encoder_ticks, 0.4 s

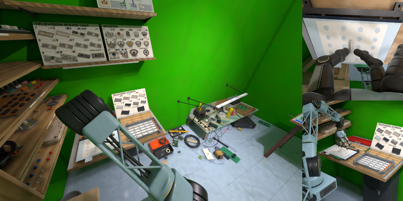R joints -45 45 -26 87 25 53 101, 721 360 104, -1 3 -100, -1 -100 -3, 12, tips 0 -22 176, 30 124 157, 0 13 177, -30 124 157. Torso joints 504. Base. Camera 22 169 837, 77 -34 -54, -40 -91 0
1535,2563,1749,3042,2336,2651,3196,12,0,-22,176,30,124,157,0,13,177,-30,124,157,504,0,0,2048

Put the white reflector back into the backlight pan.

1536,2563,1754,3042,2341,2644,3193,11,0,-19,175,30,124,157,0,16,178,-30,124,157,504,0,0,2048
